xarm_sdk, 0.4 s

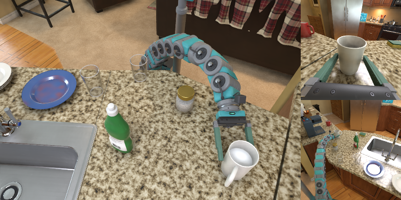R 589 625 968, 83 47 -29, 49 -87 0, 80. Camera 937 556 1570, -53 -34 -78, -50 87 -3
arm.set_servo_cartesian([588.9, 625.5, 967.8, 180.0, -73.2, 29.5])
arm.set_gripper_position(850)

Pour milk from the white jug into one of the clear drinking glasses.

arm.set_servo_cartesian([612.4, 640.2, 959.0, 179.9, -73.8, 29.6])
